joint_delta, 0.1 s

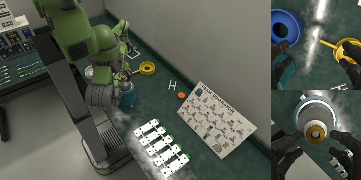R joints -49 -66 91 88 120 147 -154, 243 -13 1039, 0 0 -100, 80 -60 0, 50, tips 19 -33 147, 18 33 147, -18 33 147, -18 -33 146. L joints 8 -39 83 65 125 141 -52, 415 245 1001, -1 1 -100, 98 18 0, 94, tips 18 55 147, 18 -55 147, -18 -55 146, -18 55 146. Torso joints 827. Base. Camera -136 -773 1919, 34 54 -77, 83 -55 -2

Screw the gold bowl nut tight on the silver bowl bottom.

R499502497499501499503499t500500500i500501501m500500500r500500500 L500500499499502496502501t500500500m500500500r500501500 B500500500
